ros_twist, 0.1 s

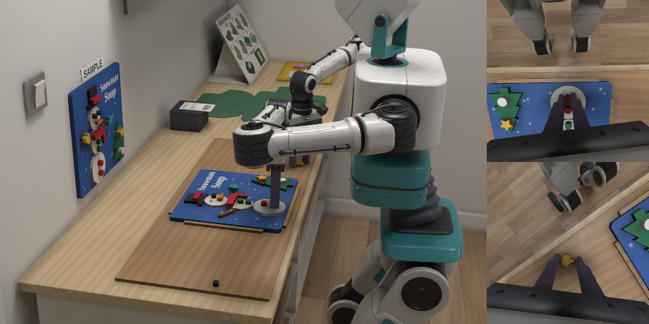R 299 -299 824, 0 0 -100, 73 69 0, 41. L 332 29 844, 0 0 -100, -8 100 0, 16. Base. Camera 132 1714 1701, 15 -90 -40, -98 -17 1

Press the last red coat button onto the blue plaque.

right_twist: {linear: {x: 0.000, y: 0.000, z: 0.000}, angular: {x: 0.00, y: 0.00, z: 0.00}}
right_gripper: {position: 0.041}
left_twist: {linear: {x: 0.000, y: -0.003, z: -0.007}, angular: {x: 0.00, y: 0.00, z: 0.00}}
left_gripper: {position: 0.009}
cmd_vel: {linear: {x: 0.000, y: 0.000}, angular: {z: 0.00}}
